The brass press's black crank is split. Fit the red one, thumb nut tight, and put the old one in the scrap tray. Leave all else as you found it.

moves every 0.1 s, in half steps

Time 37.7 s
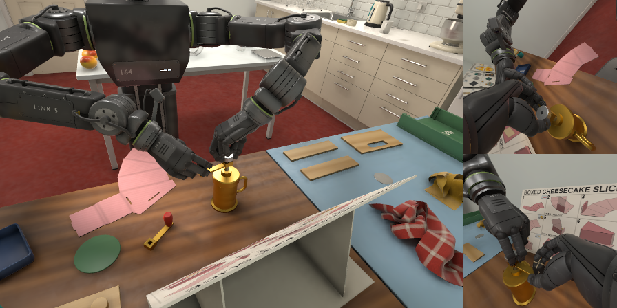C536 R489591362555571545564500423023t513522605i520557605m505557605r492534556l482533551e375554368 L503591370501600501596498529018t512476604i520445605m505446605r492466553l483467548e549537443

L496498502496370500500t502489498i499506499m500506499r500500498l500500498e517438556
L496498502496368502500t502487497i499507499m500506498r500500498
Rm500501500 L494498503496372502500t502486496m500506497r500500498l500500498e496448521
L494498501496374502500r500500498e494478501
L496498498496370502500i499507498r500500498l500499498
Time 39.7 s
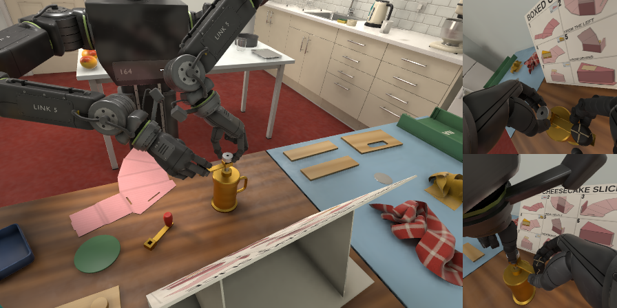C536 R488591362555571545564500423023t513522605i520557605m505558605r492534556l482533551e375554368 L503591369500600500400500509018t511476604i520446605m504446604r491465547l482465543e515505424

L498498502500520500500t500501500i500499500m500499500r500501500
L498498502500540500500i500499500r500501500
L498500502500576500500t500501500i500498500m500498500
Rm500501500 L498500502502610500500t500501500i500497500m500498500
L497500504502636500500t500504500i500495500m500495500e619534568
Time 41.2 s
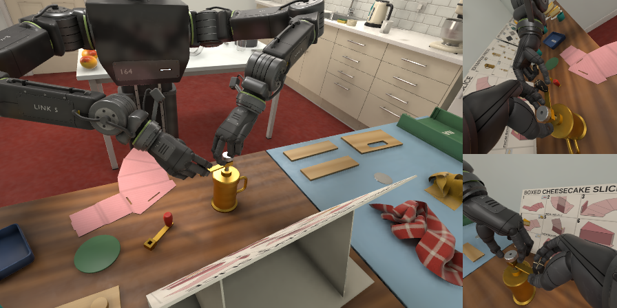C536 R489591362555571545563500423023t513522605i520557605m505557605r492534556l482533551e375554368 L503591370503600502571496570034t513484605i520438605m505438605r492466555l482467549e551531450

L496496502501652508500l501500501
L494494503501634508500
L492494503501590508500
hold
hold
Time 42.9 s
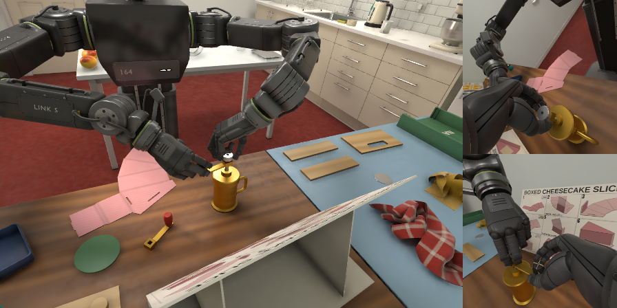C536 R489591362555571545564500423023t513522605i520557605m505557605r492534556l482533551e375554368 L503590370500600501600500500022t513478605i520444606m505444605r492466555l482467550e546539438

L498500502500488500500t500501500i500501500m500504501
L498500502500476500500m500505500e508490513
L498500502500460500500t501493498i499504499m500501499
L498500502500426498500t501487497i499507498m500503498r500500498l500500498
L500498500498394498500t502482495i499508498m500505497e530464563
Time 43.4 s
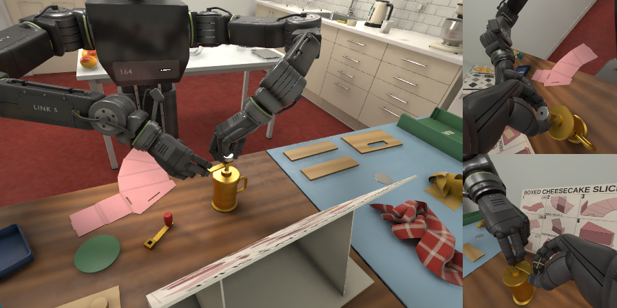C536 R489591362555571545564500423023t513522605i520557605m505557605r492534556l482533551e375554368 L503591370501600501596499528019t512477604i520446605m506445605r492466554l482467549e548537442

L498498500498374498500t502486497i499507498r500500497
L498498500496368500500t502486496i499508498l500500498
L496498502496370502500t502485496m499507498r500500498
L496498502496374502500r500500498l501500498e496456515
L494498501497374504500r500500498l501499498
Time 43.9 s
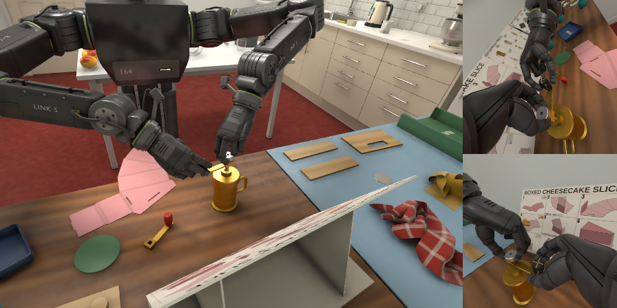C536 R488591362555571545564500423023t513522605i520557605m505557605r492534556l482533551e375554368 L503591371502600502540497592018t512476604i520447605m505445605r492466551l482467546e551525451

L496498498494366503500r500500498
L498496496494358501500
L497496494494352499500t504485496m500507497r500499498l500500498e444474420
L497496494496350498500e416448403
L498498496496348497500e383418397
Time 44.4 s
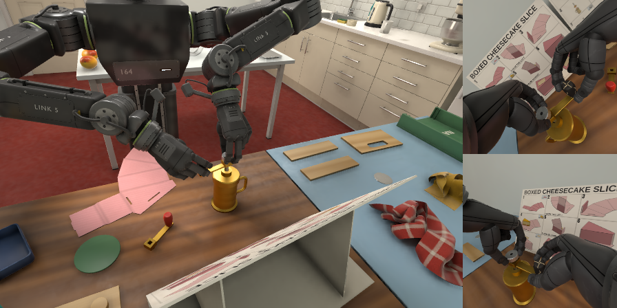C536 R489591362554571545564500423023t513522605i520557605m505558605r492534556l482533551e375554368 L502591370498600502448498585018t512477604i520447605m506446605r492466548l482466543e544521441

L500498498498348496500e351402399
L502498500499348494500r500499499l500499500e334408409
L502496500499362494500e356440425
L500496500500402496500
Rm500499500
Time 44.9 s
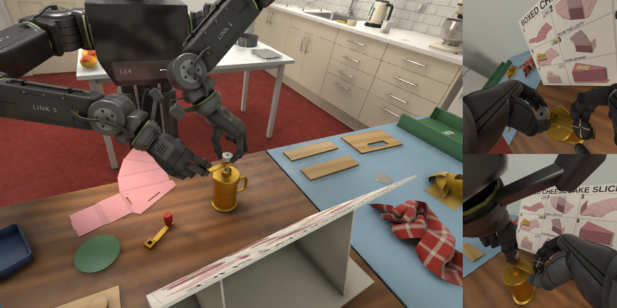C536 R488591362555571545564500423023t513522605i520557605m505558605r492534556l482533551e375554368 L503591369500600500401500514018t511477604i520447605m506446605r492465548l482465543e518506425

hold
hold
Lt505484496r499499499
Rm500499500
Lt503490498i499504499m500504499
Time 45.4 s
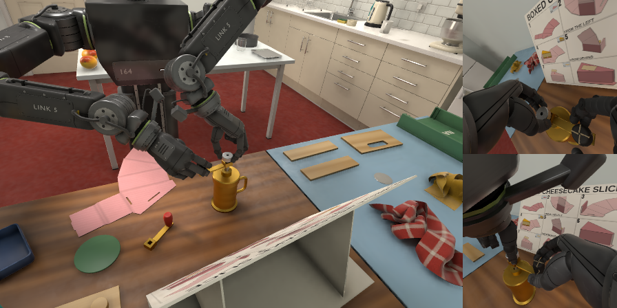C536 R488591362555571545564500423023t513522605i520557605m505557605r492534556l482533551e375554368 L503591369500600500400500508018t512477605i520447605m506446605r491464547l482465543e516506424

L498498502502502500500t500498500i500501500m500501500r501501500
L498498502502510500500t499501500i500499500m500499500e494494501
Rm500499500 L498498500502524500500t500501500i500499500m500499500
L498498500500546500500t500501500i500498500m500498500e508482519
Rm500500499 L498498502500582500500t501502500i500497500m500497500
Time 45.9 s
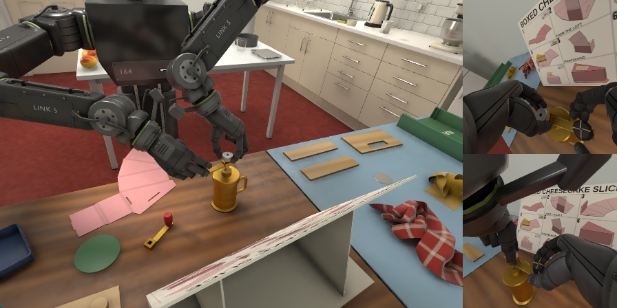C536 R488591362555571545564500423022t513522605i520557605m505557606r492534556l482533551e375554368 L503591369500600500403500524023t511479605i520445606m506443605r492465547l482465543e516504425

Rm500501500 L498498504500616500500t501506500i500492500m500493500r500501501l500500501e577500557
Rm500501500 L497500506502638500500t501505500r499501503l500500503e626542574
L497500506500648502500m500497500l500501503e656588588
L499500506500652502500m500499500r500500506l500501503e657616598
L503498506498650500500l500501502e629606597
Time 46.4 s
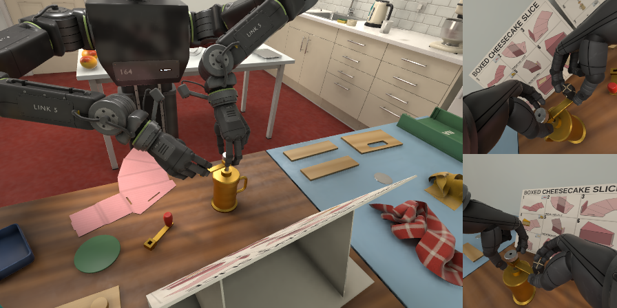C536 R489591362555571545563500423023t513522605i520557605m505557605r492534556l482533551e375554368 L502591370500600503462497593034t512484605i520438606m506437605r492466552l482466547e538512439

L505498505496644500500
L505496505496638500500r500500502l500500501
L502496502496632502500l501501503
L502496498496626502500e522546515
L502496496497628504500
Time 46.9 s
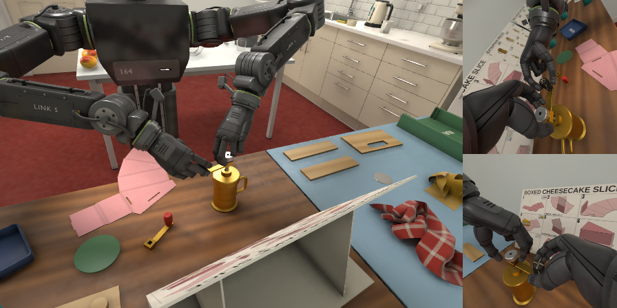C536 R489591362555571545563500423023t513522605i520557605m505557605r492534556l482533551e375554368 L502591371502600502551497586035t512485605i520438606m506437605r492466555l482467550e550524451

L502496498498634504500
L500496500499644506500e490576447
L498496502501650508500
L494494503501634508500
L492494503501590508500
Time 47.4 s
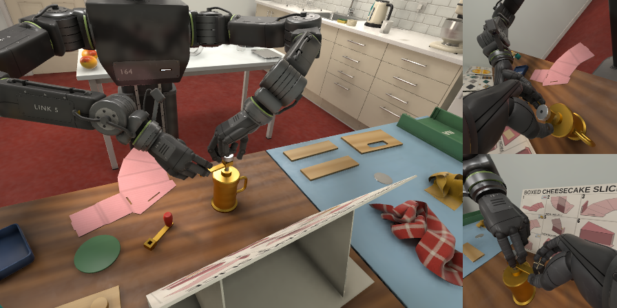C536 R489591362555571545563500423023t513522605i520557605m505557605r492534556l482533551e375554368 L503591370502600500599498510035t512485605i520438606m506437605r492466555l482467550e548537441

L494496503
hold
L498498504500506500500
hold
hold
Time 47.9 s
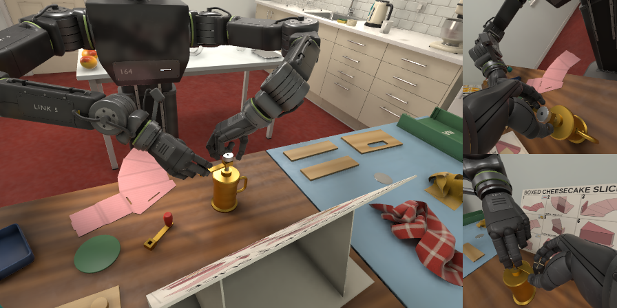C536 R489591362555571545564500423023t513522605i520557605m505557605r492534556l482533551e375554368 L503590370500600500600500497035t512485605i520438606m506437605r492466555l482467550e546539437

hold
L498498502500498500500t501493500i500506500m500505500
L498498502500496500500
L500500502500494500500t500493499i500506499m500505500e500494502
L500500502500494500500t500494499i500506499m500505500
L498500500500492500500t500495500i500506500m500505500
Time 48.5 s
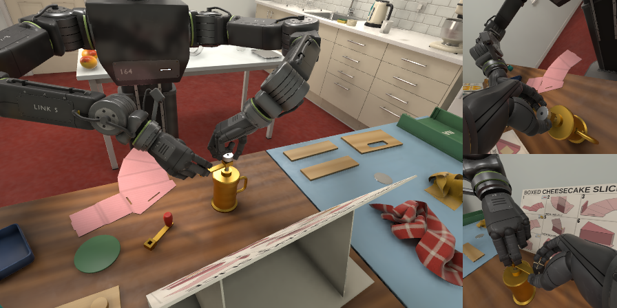C536 R489591362555571545564500423023t513522605i520557605m505557605r492534556l482533551e375554368 L503591370500600500600500500021t513477605i520444605m506443605r492466555l482467550e546538438

L498498500500488500500t500500499i499500500m499500500
L498498500500474500500t501494498i499501499m499502499l500500499
L498498502500456500500t501488496i499504498m500504498r500500497l500500498
L498498502500422498500t502485496i499507498m500507497e526480549
L498498502500390498500l500500498
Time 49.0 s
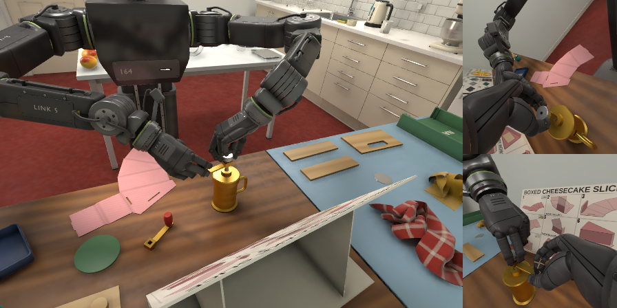C536 R489591362555571545564500423023t513522605i520557605m505558605r492534556l482533551e375554368 L503591370501600501598499522019t512476604i521445605m505444605r492466553l482467548e549537442

L498498502498372500500i498508498r500500498l501500498e519438560
Rm500499500 L496498500496368500500r500500498
L496498502496372502500r500500498l500500498e496426531
L494498503496378502500t501487496r500500498l500500498e495462513
L496498500497378504500e498500496
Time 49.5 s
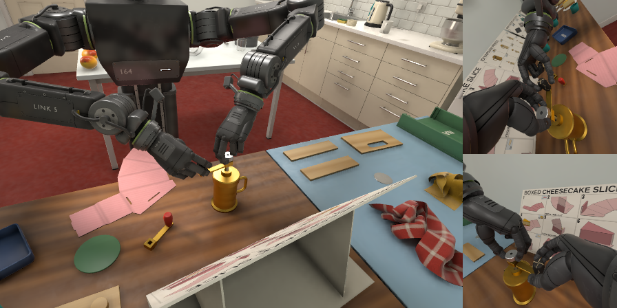C536 R488591362555571545564500423023t513522605i520557605m505558605r492534556l482533551e375554368 L503591370502600502547497588018t513475604i520445605m505444605r492466550l482467546e550524451

L498496496494368503500r499500498l500499498
L497496494494358501500
L497496494494352499500e446476420
L497496494496350498500r500499499l500499499e414442402
L498498496498350496500e379410396
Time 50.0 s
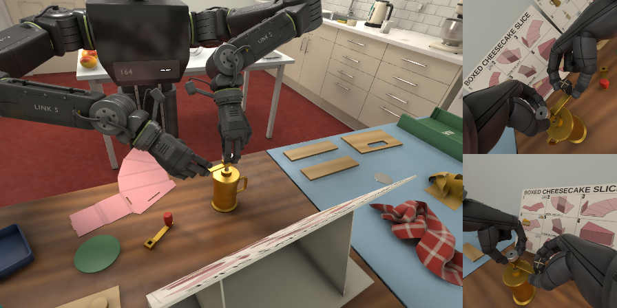C536 R489591362554571545564500423023t513522605i520557605m505557605r492534556l482533551e375554368 L502591370498600502457498590018t511476604i520445605m505444604r491466548l482466544e544522441

L500498498498348496500e349396399
L502498500499348494500e330402408
L504496500499360494500t504486496r500499499e344430426
L502496500499402494500
L500496500500446496500
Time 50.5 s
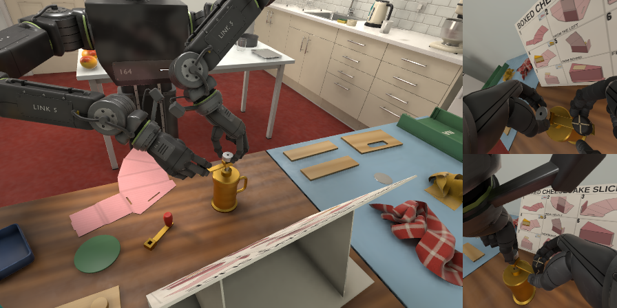C536 R488591362555571545564500423023t513522605i520557605m505558606r492534556l482533551e375554368 L503591369499600500402499518018t510476604i520446605m505445604r492465547l482465543e517505425

hold
Rm500499499
hold
hold
Lt505486496r500499500
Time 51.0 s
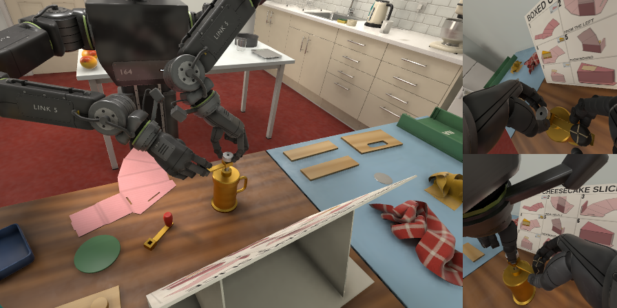C536 R488591362555571545564500423023t513522605i520557605m505557605r492534556l482533551e375554368 L503590369500600500400500508019t511476604i520446605m505444604r492465547l482465543e514505424

Lt503491498i499504499m500504499
L500498502500502500500t501498500i500501500m500501500r499500500
L500498502500510500500t500501500i500499500m500499500r500501500
L500498502500524500500t500501500i500499500m500499500
L498498502500546500500t500501500i500498500m500498500
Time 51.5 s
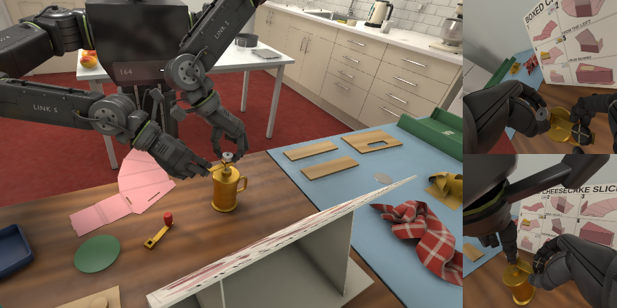C536 R488591362555571545564500423023t513522605i520557605m505557605r492534556l482533551e375554368 L503590369500600500401500513022t511478604i520445605m505443605r492465547l482465543e515504424

Rm500500501 L498498502500582500500t500502500i500497500m500497500e539484538
L498500504500616500500t501505500i500494500m500495500r500500501l500500501e579502555
L497500506502638502500t502505500r500502503l500501503e628542573
L495500507500648502500i500496500r500501505e658588588
L499498506500652502500l501501504e657614598
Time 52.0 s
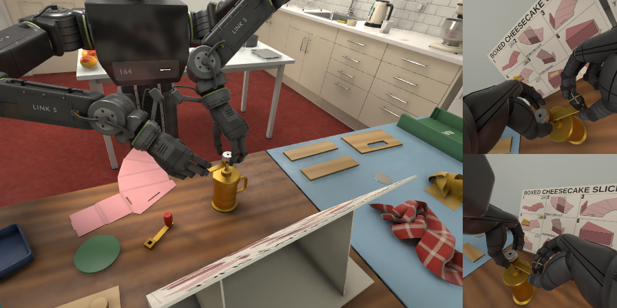C536 R488591362555571545564500423023t513522605i520557605m505557606r492534556l482533551e375554368 L502591370500600502435498576033t512484604i520438605m505438605r492466550l482466545e532508435

L502498504498650500500r500500502l500500503e631614597
L505498505496648500500r500500502
L505498505496642500500
L504496503496636502500r500500502l500500501
L502494500497632504500r500500502l501501502
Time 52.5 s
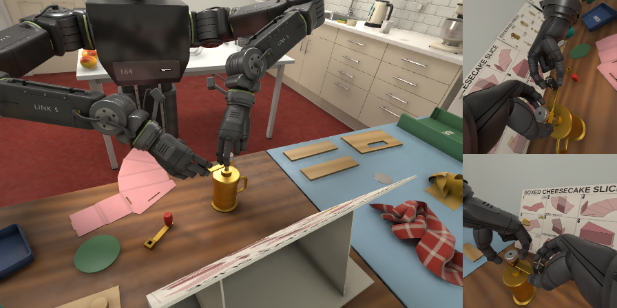C536 R489591362555571545564500423023t513522605i520557605m505557606r492534556l482533551e375554368 L502591371502600503529496596034t512484604i520438605m505438605r492466554l482466548e550523450

L502494498497634504500
L500496498497640506500e500574464
L498496500499648506500
L496496500499652508500
L494494501499626508500e458538418
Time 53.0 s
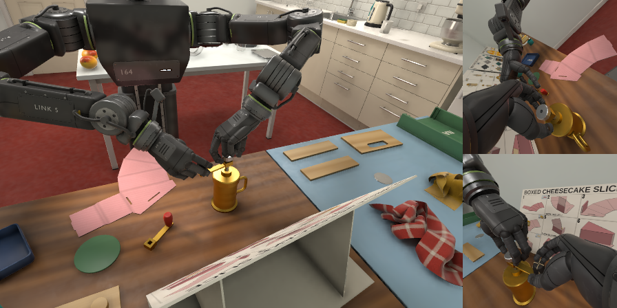C536 R489591362555571545563500423023t513522605i520557605m505557606r492534556l482533551e375554368 L503591370503600501595497532034t512484604i520438605m505438605r492466555l482467550e549536444

L494494503501580508500
L494496503
L497498504500514502500
hold
L498498502
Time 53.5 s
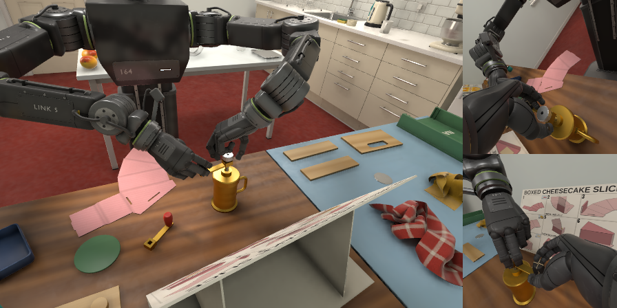C536 R489591362555571545564500423023t513522605i520557605m505557606r492534556l482533551e375554368 L503590370500600500600500498034t512484604i520438605m505438605r492466555l482467550e546538438

hold
Lt500495500i500505500m500504500
L498498502500498500500
L498498502500496500500i500505500m500504500
L498498502500494500500t500496500i500505500m500504500
L498498502500492500500i500505500m500504500
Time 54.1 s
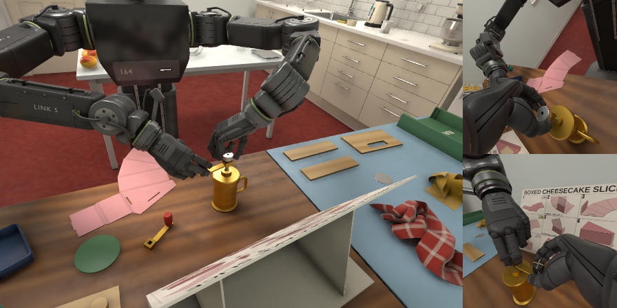C536 R489591362555571545564500423023t513522605i520557605m505557606r492534556l482533551e375554368 L503590370500600500600500499024t512479604i520443605m505443605r492466555l482467550e546538438

L498500502500490500500t500496500i500505500m500504500
L498500502500480500500t500501500i500500499m500504500
L498500502500466500500i500499500m500505500
L498500502500436498500t501496499i499503499m500501499
L500498502500402498500t502489498i499506499m500502499r500500499l500500498e529472559
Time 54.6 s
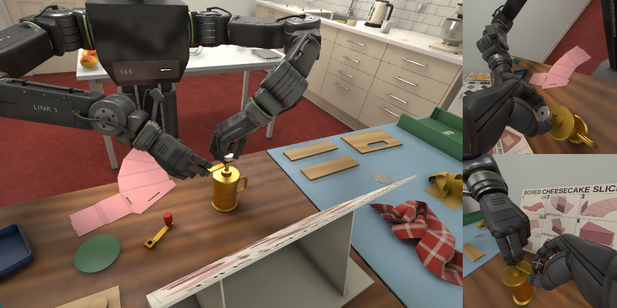C536 R489591362555571545564500423023t513522605i520557605m505557606r492534556l482533551e375554368 L503590370500600500599499517021t512479604i520445605m505447606r492466555l482467550e548538441

L498498502500378500500t502484496i499509498m500504497r500500497
L498498502498368500500t502484496i499509498m500506498e512430553
L496498502496368502500m500507497l501500498e501424538
L494498503496372502500t503486496i498510497r500500498e496446521
L494498501496374502500r500500498l501500498e494472503
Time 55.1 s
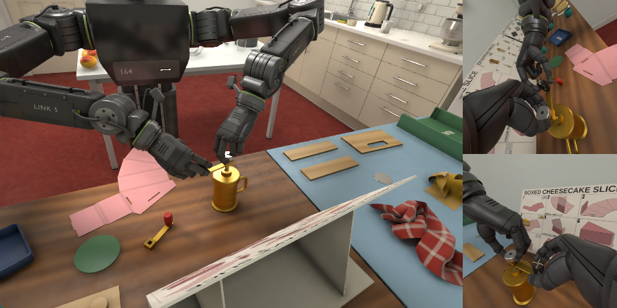C536 R489591362555571545564500423023t513522605i520557605m505557606r492534556l482533551e375554368 L503591370502600502559497581018t511477604i520446606m505446605r492466552l483467548e551526451

L494496499494370503500r500500498l500500498
L496496497494360501500
L496496497494354499500m500506498r500500498l500500498e449474426
L496496497494350497500e424454406
L496498497496350497500e391424398
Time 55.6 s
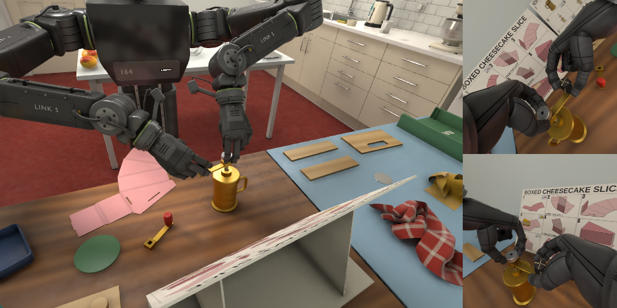C536 R489591362554571545564500423023t513522605i520557605m505557606r492534556l482533551e375554368 L502591370498600502462498592018t511477604i520446605m505447604r492467549l482467545e545522442

L498498498497350494500t505485496i499508498r499499499l500499499e361406398
L500498498499350494500e335402405
Rm500500499 L502496500499354494500e345430418
L500496498499390494500
Rm500499499 L500498498500434496500m499505499r500499499l500499499
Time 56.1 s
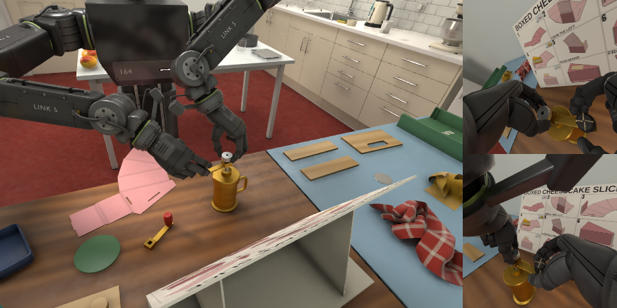C536 R488591362555571545564500423023t513522605i520557605m505558605r492534556l482533551e375554368 L503590370499600500402499521018t511477604i520447606m505447604r491466548l482466544e519506426

L500498500
hold
Rm500498500
hold
hold
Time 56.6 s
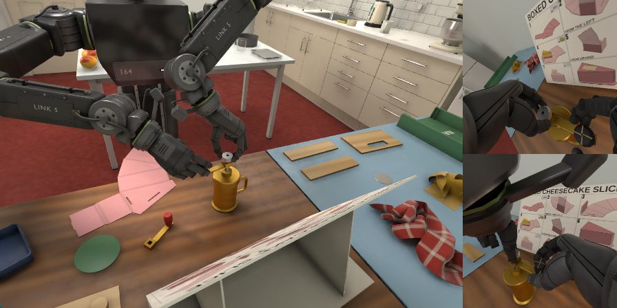C536 R489591362555571545564500423023t513522605i520557605m505558605r492534556l482533551e375554368 L503590370500600500400500508018t512477604i520446606m504447605r492465547l482465543e516506424

L498498500500502500500t504487497i499507498m500504498r500499500
L498498500500508500500t502495499i500503499m500501499e496496500
L498498502500522500500t500501500i500499500m500499500r500501500e495486507
L498498502502542500500t500501500m500499500r500501500
L498498502502576500500t500502500i500498500m500498500
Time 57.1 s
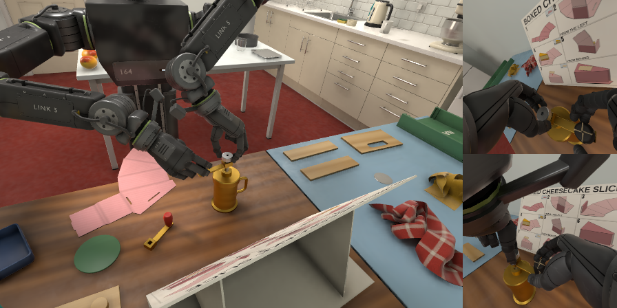C536 R489591362555571545564500423023t513522605i520557605m505557605r492534556l482533551e375554368 L503590369500600500402500518021t511479605i520445606m504446605r492465547l482465543e516504425

L498500502502610500500t501502500i500497500m500498500
Rm500501500 L498500504500634500500t501505500i500494500m500494500r500500501l500500501e617532571
L497500506500646502500t501506500i500493500m500491500r500501503l500500502e651578587
L497498506498650502500t501503500m501494500l500501503e661614598
L503498506498650500500r500501505l501502505e635612599
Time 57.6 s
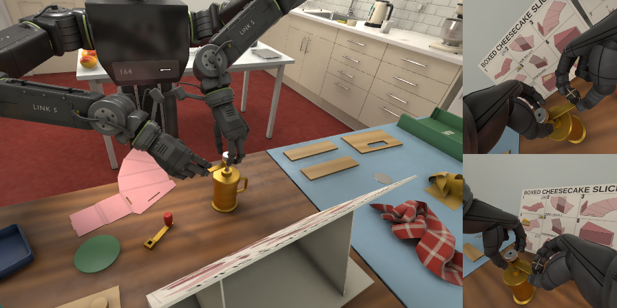C536 R488591362555571545563500423023t513522605i520557605m505558605r492534556l482533551e375554368 L501591370499600502449498586035t512485605i520438606m505437605r492466550l482465545e537511438

L507498505496646500500r500500504l500501503
L505498505498640500500l500500502
L502496504496634502500r500500502l500500501
L502496500496628502500r500500502l501501502e522542517
L502496496497626504500
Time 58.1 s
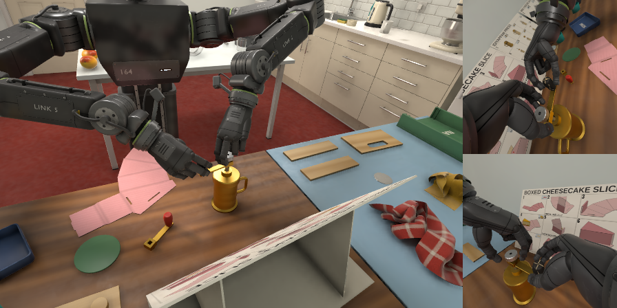C536 R489591362555571545564500423023t513522605i520557605m505558605r492534556l482533551e375554368 L502591371502600503541497591035t513484604i520437606m505437605r492466554l482467549e550524451

L502496496497632504500l500500501
L500496500499642506500
L498496502499650506500e473566425
L496494502501640508500
L494494503501600508500
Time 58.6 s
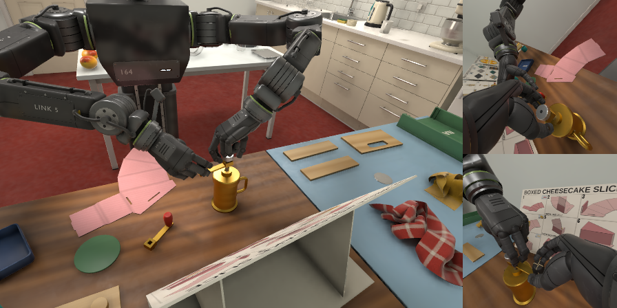C536 R489591362554571545563500423023t513522605i520557605m505558605r492534556l482533551e375554368 L503591370502600500598498521035t513484605i520437606m505437605r492466555l482467550e548536442

hold
hold
hold
L498498502500502500500
hold
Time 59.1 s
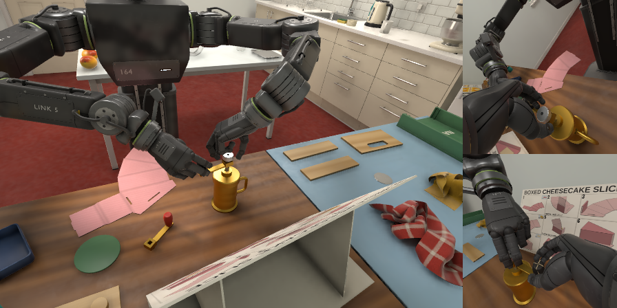C536 R489591362555571545564500423023t513522605i520557605m505558605r492534556l482533551e375554368 L503590370500600500600500497035t513484605i520437606m505437605r492466555l482467550e546538437

hold
L498500502500498500500t500496500i500505500m500504500
L498500502500496500500t500495500i500506500m500505500
L498500502500494500500t500495500i500506500m500505500
L498498502500494500500t500496500i500507500m500505500
L498498502500492498500t500496500i500506500m500505500
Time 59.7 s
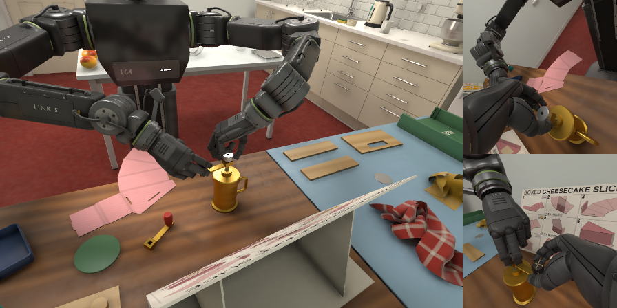C536 R489591362555571545564500423023t513522605i520557605m505558605r492534556l482533551e375554368 L503590370500600500600500500023t513479605i520444606m505443605r492466555l482467550e546538438

L498498502500488498500t500496500i500507500m500505500
L498498502500474500500t500501500i499502499m500505500
L498498502500456500500t500494499i499504499m500502499e515488526
L498500502498422500500t501488497i498506498m500504498r500500498l500500498
Rm500499500 L500500502498392500500t502482495i499508497m499506497l501500498e527458561
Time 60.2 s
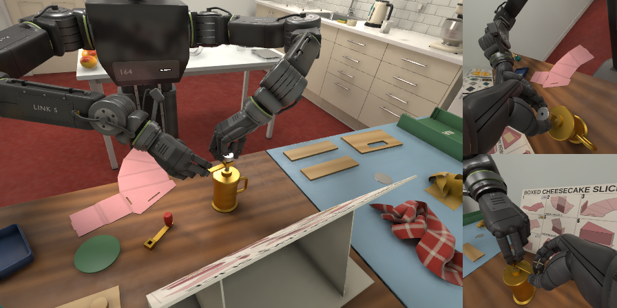C536 R489591362555571545564500423023t513522605i520557605m505558605r492534556l482533551e375554368 L503590370501600501598499522019t512478605i520447606m506446605r492466555l482467549e549537442

L498498502498372500500t503484495r500500497
L498498500498368500500i499508497l501499498
L496498502498372502500t502486496m500507497r500500498e495430529
L494498503496376502500r500500498l500500498e495462513
L494498503496378502500e498496496
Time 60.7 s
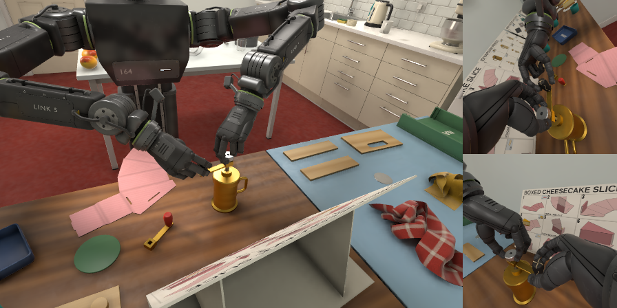C536 R488591362555571545564500423023t513522605i520557605m505557606r492534556l482533551e375554368 L503591370502600502547497588018t513477604i521447605m505446605r492466551l483466546e550525451

L496496498494368501500r500500498l500500498
L498496496494360501500
L498496496494352499500r500500498l500499498e446476420
L498496496494350499500e414440404
L498498498496350497500e377408396
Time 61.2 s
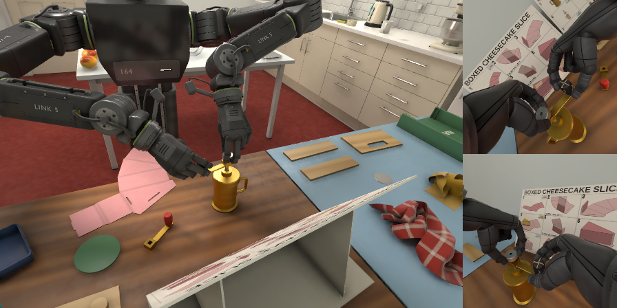C536 R489591362554571545564500423023t513522605i520557605m505557605r492534556l482533551e375554368 L502591370499600502457498590018t512477604i521448605m505445605r492466549l482466544e544522441

L500498498498348496500t503486496r500499499l500499499e349394399
L502498500499348494500e328400410
L502496500499360494500e344430426
L500496500500402496500
Lt504486496i498507498r499499499
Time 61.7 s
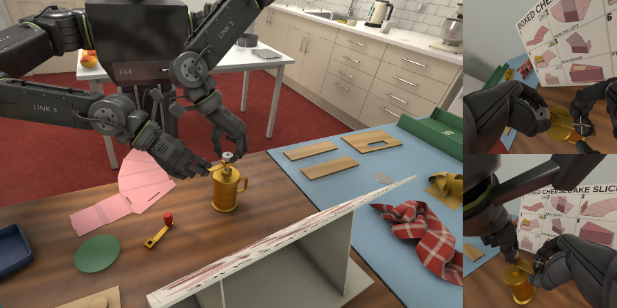C536 R488591362555571545564500423023t513522605i520557605m506558606r492534556l482533551e375554368 L503590369500600500402500517018t512477604i521448605m505445605r492466548l482465543e517505425

hold
Rm499499499 L500498504
hold
hold
L498498502
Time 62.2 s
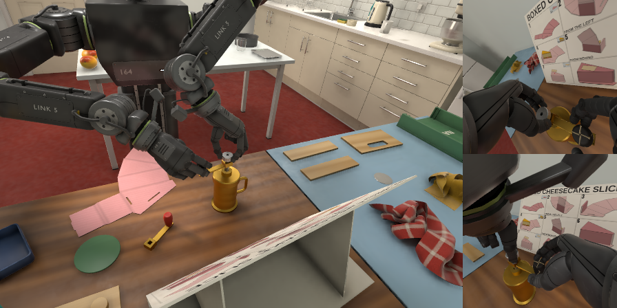C536 R489591362555571545564500423023t513522605i520557605m505557605r492534556l482533551e375554368 L503590369500600500400500508018t513477604i520448605m505446605r491465547l482465543e515505424

hold
Rm501499500 L500498502
hold
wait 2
L500498502500502500500t502490498i499505499m500504499r500499500
L500498502500506500500t500498500i500501500m500501500r500499500
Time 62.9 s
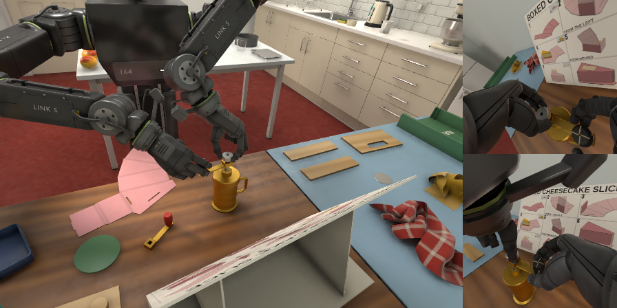C536 R488591362555571545564500423023t513522605i520557605m506557605r492534556l482533551e375554368 L503590369500600500400500509018t513477604i520447605m505446605r491465547l482465543e515505424

L500498502500520500500t500501500i500499500m500499500r500501500
L500498502500540500500t500501500i500499500m500499500r500501500e514490516
Rm499500500 L498498504500576500500t501501500i500498500m500498500
L498498504500610500500t501502500i500497500m500497500e569494552
L497500506500636500500t500506500i500492500m500494500r500500501l500500501e619534570
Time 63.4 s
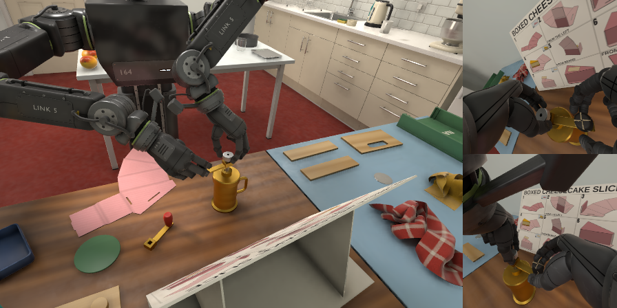C536 R488591362555571545564500423022t513522605i520557605m505557605r492534556l482533551e375554368 L503590369500600501409500542023t513480605i520445606m505443605r491465547l482465543e520503429

L497500506500648500500r500499504l501503503e651580585
Rm501500500 L499500506500650500500t500503500m500496500r500501505l500501503e659612596
L502498504498650500500i500498500r500501503l501502503e635614599
L504496503498648500500r500500502l500500504
L505496505498644502500r500500502
